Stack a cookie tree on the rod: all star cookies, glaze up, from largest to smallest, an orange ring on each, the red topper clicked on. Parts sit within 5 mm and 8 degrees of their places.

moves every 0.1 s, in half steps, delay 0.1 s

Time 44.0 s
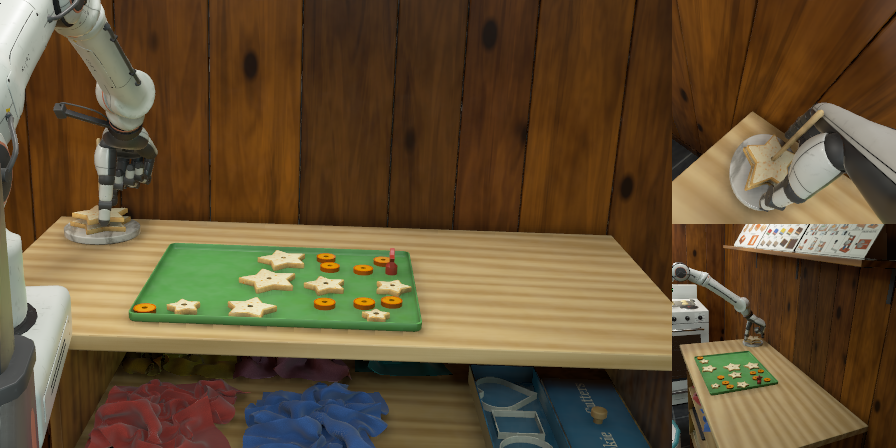C518 R391634687486599498490500599088t520493677i521641678m509563599r486558585l469556577e401520565

Rr500499506l501500505
Ri500501500
R502496499t500504501i500497501l501500502
R504486500t499510502i499492502
R513474499t500515501i500489501
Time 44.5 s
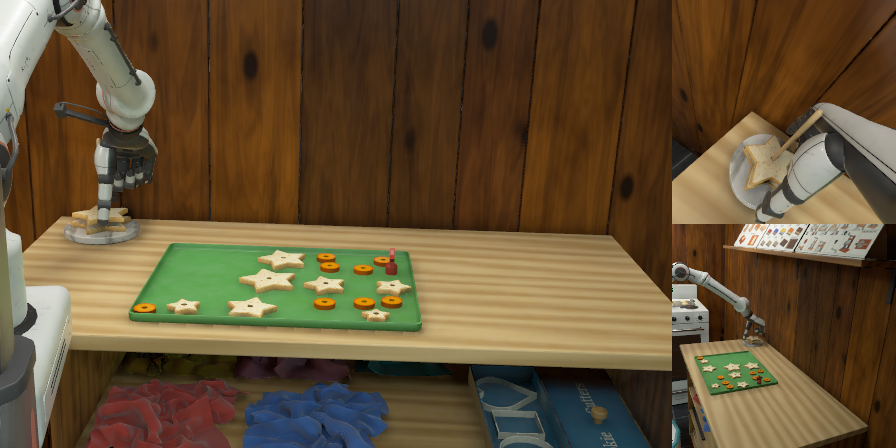C518 R391633687486599498490500599096t522487676i522646677m509562605r486557593l470556584e402520564

R534466502t500513500i500488500
R556466503t500509500i500489500
R570474494500502500500t500510500i500488500
R574482479499506503500t500513500i500487500
R581490456499512503500i500488500
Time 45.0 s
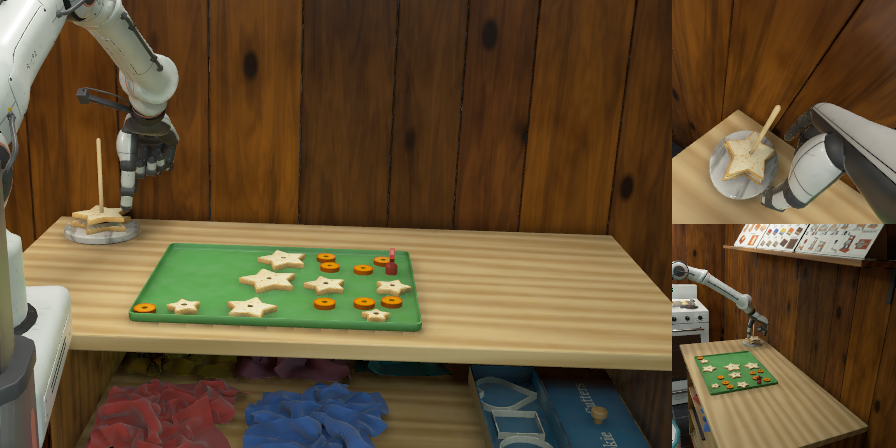C518 R404626687486599499491500600066t522507677i522626678m509562605r486557594l470555584e406518563

R587496439499518503500t500510500i500488497
R587500429499522503500t500508497i500488489
R585504425497522502500t500509491i501488482
R583508422497522502500t500510484i502490483
R581510418498522504500i501496491
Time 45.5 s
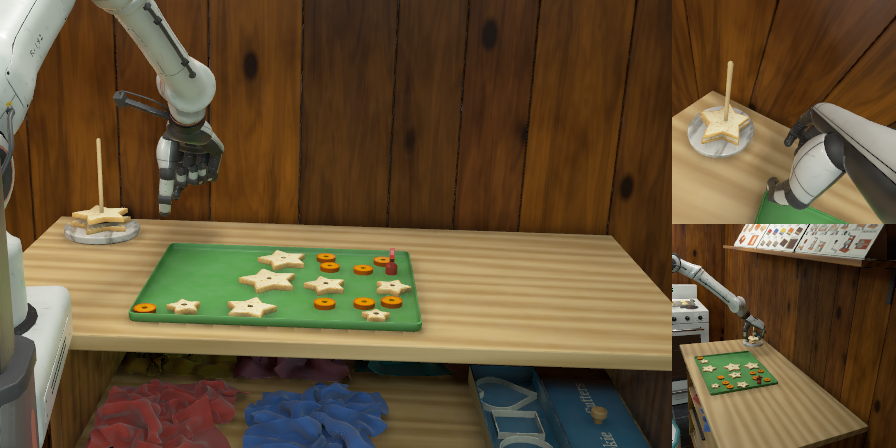C518 R427626670483599501509500600038t522524671i522604663m509562605r486557594l470555584e414507553

R580510417498522504500t500503492i500498496
R580510417497524502500t501505493i499501504
R580510417498524501500t501507493i498505514m500500499r500500499l500500499
R577512416498522501500t501501497i500502505m500500501r500500501l500500501
R577512416498522504500t500498503i501498495m500500501r500500501l501500500
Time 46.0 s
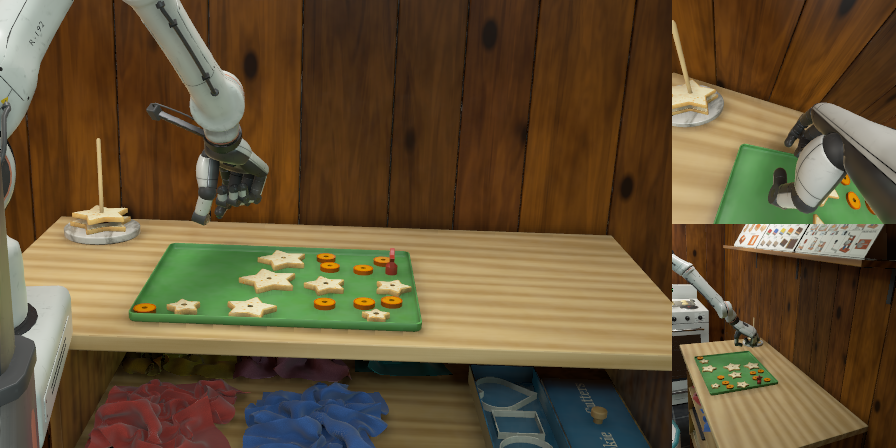C518 R449629649480598506531501595028t523534655i522605667m509562605r486557593l470555584e421499542

R577514416498524504500t499499504i501494491m500500498r500500498l501500499
R577514416499524503500t500504502i501494496m500499495r500500496l501500496
R576514414499524503500t500505499i500495498r500500496
R579514415499522503500m500500495r500500496l501501496
R577516416498522501500t501498497i500504498m500501504r500500503l500500503
